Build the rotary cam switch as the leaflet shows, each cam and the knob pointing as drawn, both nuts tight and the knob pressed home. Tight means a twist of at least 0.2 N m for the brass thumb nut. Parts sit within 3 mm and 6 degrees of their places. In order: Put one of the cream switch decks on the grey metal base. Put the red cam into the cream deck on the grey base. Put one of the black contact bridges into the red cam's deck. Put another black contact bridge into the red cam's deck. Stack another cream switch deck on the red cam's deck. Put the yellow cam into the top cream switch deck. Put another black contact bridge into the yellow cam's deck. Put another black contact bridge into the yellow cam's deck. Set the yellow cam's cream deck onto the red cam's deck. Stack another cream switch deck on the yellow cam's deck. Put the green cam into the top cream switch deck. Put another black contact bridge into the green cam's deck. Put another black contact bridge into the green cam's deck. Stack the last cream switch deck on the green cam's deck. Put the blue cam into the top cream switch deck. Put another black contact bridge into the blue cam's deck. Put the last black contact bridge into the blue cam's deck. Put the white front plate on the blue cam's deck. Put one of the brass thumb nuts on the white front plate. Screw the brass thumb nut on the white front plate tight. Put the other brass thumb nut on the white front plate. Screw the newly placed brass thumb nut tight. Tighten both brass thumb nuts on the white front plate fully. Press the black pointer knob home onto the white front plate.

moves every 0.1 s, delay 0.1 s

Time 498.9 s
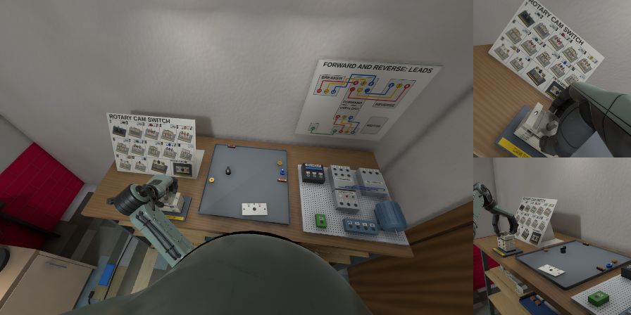C552 R420683342499600499512501599051t519521648i527591650m505591650r484585645e479661260

R500504500
R500504500
hold
R500501500
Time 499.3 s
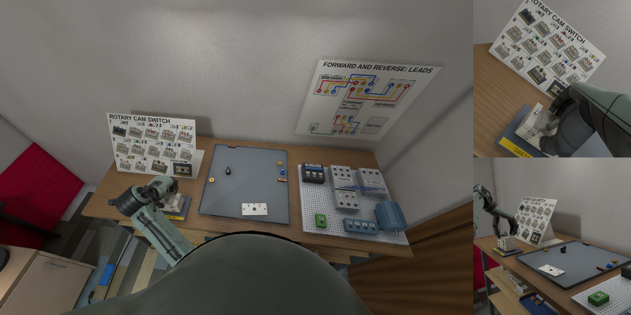C552 R420685343499600500512501599051t519521648i527591650m505591650r484585645e480662260

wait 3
Rt501507499i500496499m500496499
Rt500499500i500499500m500499500
Ri500501500m500501500r500501500
Ri500501500
Rt500499500i500501500m500502500r500502500
Ri500502500r500502500
Rt500498500i500503500m500503500r500503500
Rm500502500
